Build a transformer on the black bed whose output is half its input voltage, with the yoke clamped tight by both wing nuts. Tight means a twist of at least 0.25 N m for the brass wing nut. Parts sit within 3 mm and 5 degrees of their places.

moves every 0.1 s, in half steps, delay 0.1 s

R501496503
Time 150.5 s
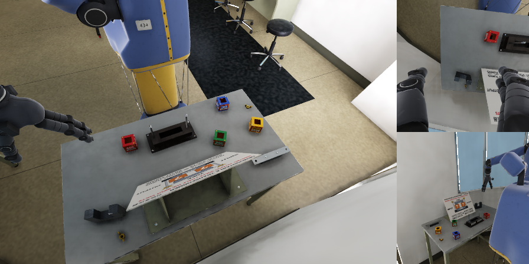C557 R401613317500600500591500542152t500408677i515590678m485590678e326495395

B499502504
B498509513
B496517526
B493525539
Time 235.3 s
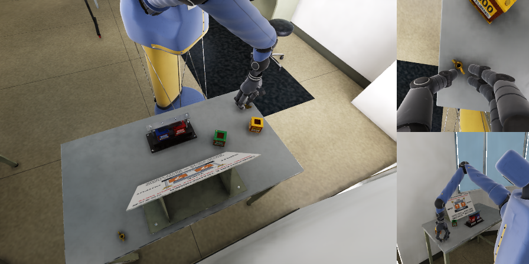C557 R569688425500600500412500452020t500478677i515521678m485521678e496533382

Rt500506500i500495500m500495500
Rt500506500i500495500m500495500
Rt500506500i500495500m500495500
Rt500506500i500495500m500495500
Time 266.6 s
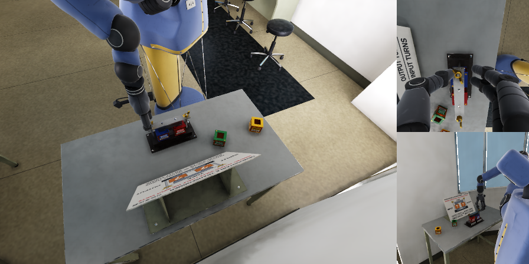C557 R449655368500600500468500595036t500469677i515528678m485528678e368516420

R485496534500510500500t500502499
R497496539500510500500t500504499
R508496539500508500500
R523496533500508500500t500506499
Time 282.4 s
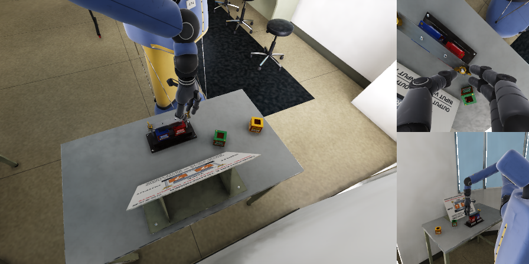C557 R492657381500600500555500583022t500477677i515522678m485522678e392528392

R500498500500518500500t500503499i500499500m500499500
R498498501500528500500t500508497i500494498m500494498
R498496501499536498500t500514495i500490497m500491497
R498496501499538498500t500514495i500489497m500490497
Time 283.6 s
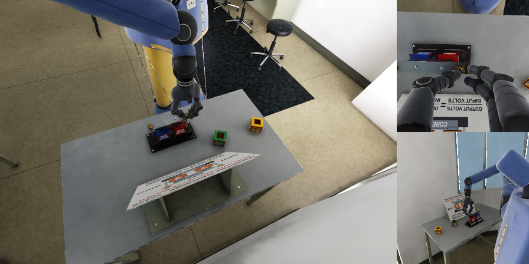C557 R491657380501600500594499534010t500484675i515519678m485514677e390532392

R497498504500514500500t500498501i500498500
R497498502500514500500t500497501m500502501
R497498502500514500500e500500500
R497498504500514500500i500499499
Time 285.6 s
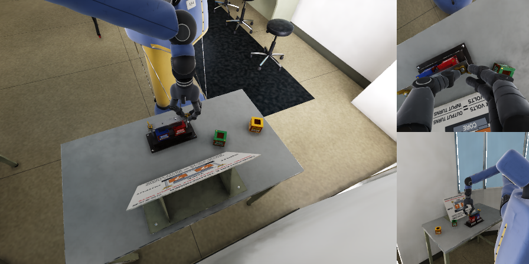C557 R490656380501600501600499490013t500484675i515520679m485518678e388533392

hold
hold
hold
R499496503500492500500
R499494503500484500500t500494501i500502499m500504500
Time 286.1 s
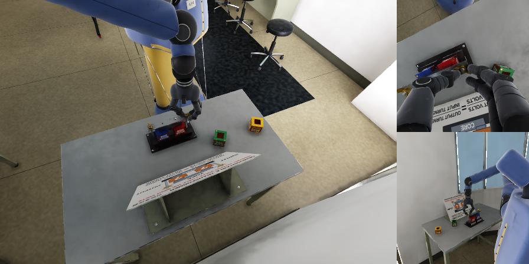C557 R490656380501600500600500494013t500483676i515520678m485518678e389533391

R499490503498484501500t500487501i500509499m500511500
R499484503498488501500t500485501i500513500m500514501
R499474503500494500500t500488500i500512500m500512500
R499462503
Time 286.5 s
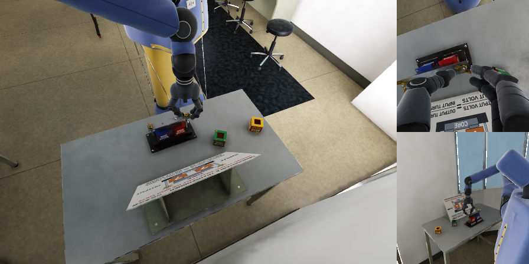C557 R490654380500600500600500505036t500470677i515529678m485528678e389531392

R495444507i500503500
R488430511
R475422521
R464424530e457456559
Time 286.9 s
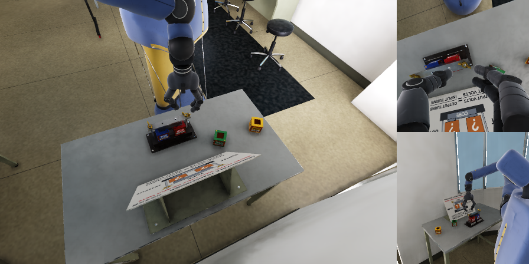C557 R488642381500600500600500505045t500466676i515533678m485533678e386525397

R459434532e464432575
R459448530e471432576
R470464524e476462550
R481478515e480490525
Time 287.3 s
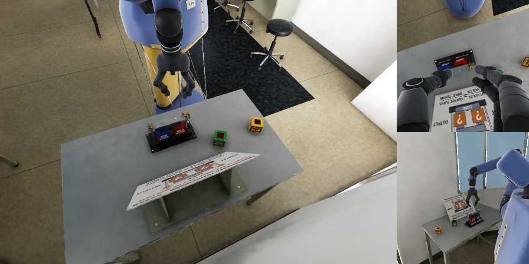C557 R480629388500600499600500505045t500466676i515533678m485533678e379512413

Re489500509
R497496504
hold
hold
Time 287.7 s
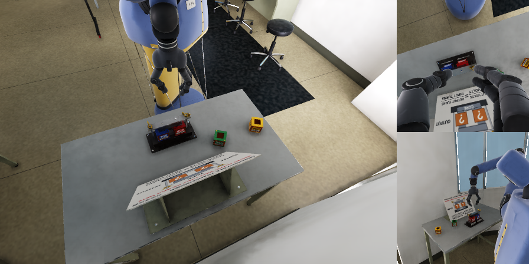C557 R478628388500600500600500505045t500466676i515533678m485533678e376510417

hold
hold
hold
hold
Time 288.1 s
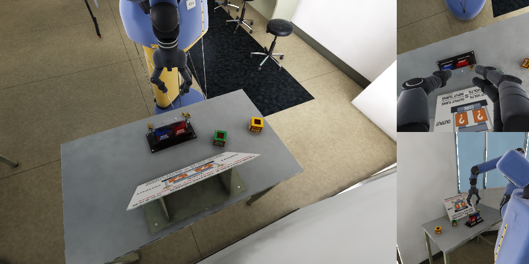C557 R478627389500600500600500505045t500466676i515533678m485533678e376510417

hold
hold
hold
hold
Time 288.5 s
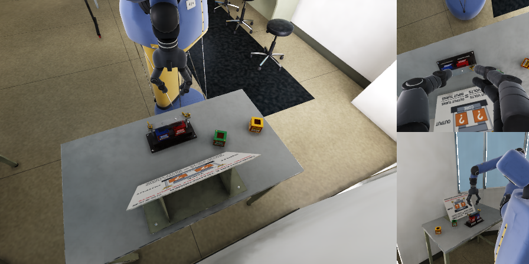C557 R478627389500600500600500505045t500466676i515533678m485533678e377510417

done
